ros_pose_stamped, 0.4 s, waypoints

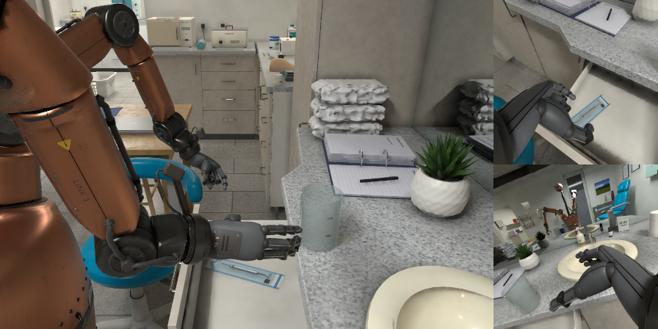R 517 -21 449, 43 82 -37, 89 -46 2, 81, tips 13 -10 103, 18 89 104, 3 89 105, -11 90 102. L 412 460 262, 34 -66 -67, -56 -72 42, 36, tips 13 -6 99, 12 -73 100, 5 -36 61, -8 -34 55. Camera 483 -527 782, 1 91 -41, 100 -1 0
right_pose: {position: {x: 0.5171, y: -0.0210, z: 0.4491}, orientation: {x: -0.704, y: -0.437, z: -0.483, w: 0.284}}
right_gripper: {position: 0.0806}
right_thumb: {thumb_x: 0.0125, thumb_y: -0.0103, thumb_z: 0.1033}
right_index: {index_x: 0.0178, index_y: 0.0890, index_z: 0.1043}
right_middle: {middle_x: 0.0033, middle_y: 0.0895, middle_z: 0.1053}
right_ring: {ring_x: -0.0106, ring_y: 0.0899, ring_z: 0.1022}
left_pose: {position: {x: 0.4124, y: 0.4598, z: 0.2621}, orientation: {x: 0.887, y: -0.221, z: 0.267, w: 0.306}}
left_gripper: {position: 0.0361}
left_thumb: {thumb_x: 0.0125, thumb_y: -0.0058, thumb_z: 0.0993}
left_index: {index_x: 0.0124, index_y: -0.0726, index_z: 0.0996}
left_middle: {middle_x: 0.0053, middle_y: -0.0364, middle_z: 0.0615}
left_ring: {ring_x: -0.0083, ring_y: -0.0338, ring_z: 0.0549}

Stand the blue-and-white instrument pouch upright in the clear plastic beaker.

right_pose: {position: {x: 0.5172, y: -0.0211, z: 0.4490}, orientation: {x: -0.703, y: -0.437, z: -0.483, w: 0.285}}
left_pose: {position: {x: 0.4742, y: 0.4196, z: 0.1165}, orientation: {x: 0.953, y: -0.216, z: 0.063, w: 0.203}}
left_gripper: {position: 0.0406}
left_thumb: {thumb_x: 0.0121, thumb_y: -0.0025, thumb_z: 0.0985}
left_index: {index_x: 0.0130, index_y: -0.0758, index_z: 0.0986}
left_middle: {middle_x: 0.0053, middle_y: -0.0365, middle_z: 0.0622}
left_ring: {ring_x: -0.0083, ring_y: -0.0336, ring_z: 0.0559}
